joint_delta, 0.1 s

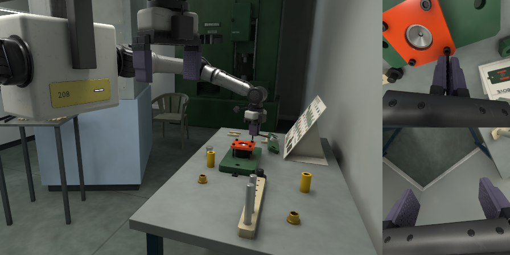R joints 107 33 -86 99 106 -100 86, 504 -125 1258, 0 0 -100, 30 96 0, 94. L joints 65 81 -84 81 89 -71 -20, 428 631 957, -1 0 -100, 35 94 0, 5. Torso joints 412. Base. Camera 791 -517 1288, -50 82 -26, 85 52 1

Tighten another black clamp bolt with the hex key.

L499500500500500501499495
